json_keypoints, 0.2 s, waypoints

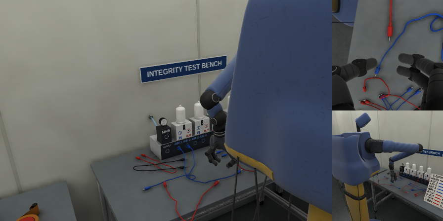R 476 -154 87, 3 -13 -99, 98 22 0, 42, tips 0 -33 159, 15 31 160, -15 31 160. Base. Camera -361 719 799, 79 -52 -32, -57 -82 -6
{"arm": {"points": [473.1, -138.3, 205.6, 446.3, -161.1, 86.8, 506.4, -147.8, 86.6], "thumb": [0.0, -33.3, 159.3], "index": [15.2, 30.8, 160.2], "middle": [-15.2, 30.8, 160.2]}, "base": [0.0, 0.0, 0.000]}

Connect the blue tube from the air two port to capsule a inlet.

{"arm": {"points": [466.0, -223.2, 193.9, 442.7, -241.4, 75.2, 490.5, -238.8, 75.0], "thumb": [0.0, -27.1, 158.3], "index": [15.2, 23.3, 159.9], "middle": [-15.2, 23.3, 159.8]}, "base": [0.0, 0.1, 0.001]}
